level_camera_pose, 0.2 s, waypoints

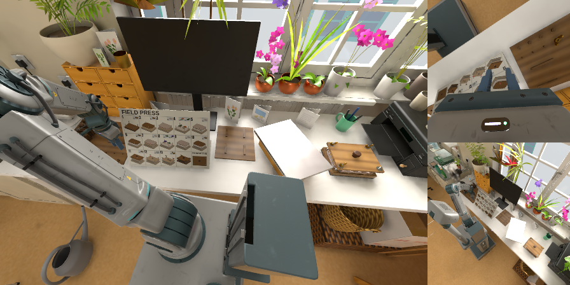R -426 593 438, 1 100 0, -88 1 48, 30. Base. Head -80 53. Camera 773, 0 80 61, 100 0 0
R394648360501600500412501548030 B500500500 E500500

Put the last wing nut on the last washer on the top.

R378655364500600500418500557030
